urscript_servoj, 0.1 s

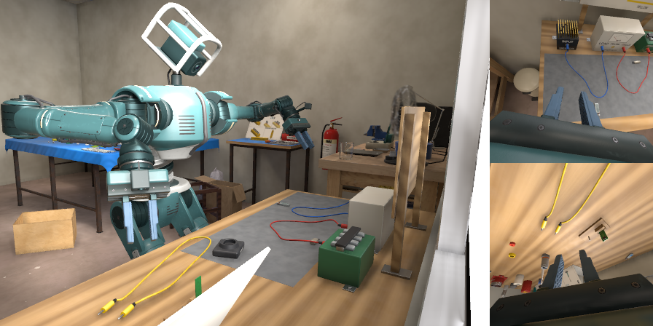R joints 90 93 -93 108 -116 69 56, 432 -540 133, 40 -29 -87, 57 82 -2, 30. L joints 105 94 -94 134 -101 62 29, 414 326 216, 62 -17 -77, -27 -96 0, 30. Torso joints 358. Base. Camera 903 -958 375, -51 84 -17, 85 52 2
servoj([1.5652, 1.6162, -1.6261, 1.8865, -2.0187, 1.2106, 0.9709]) # right
rq_move(185) # right
servoj([1.8322, 1.6433, -1.6493, 2.3448, -1.7704, 1.0871, 0.4977]) # left
rq_move(186) # left
set_torso([0.358])
set_base([0.000, 0.000, 0.0000])

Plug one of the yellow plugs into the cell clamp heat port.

servoj([1.5313, 1.5828, -1.6442, 1.8679, -2.1001, 1.2327, 1.1557]) # right
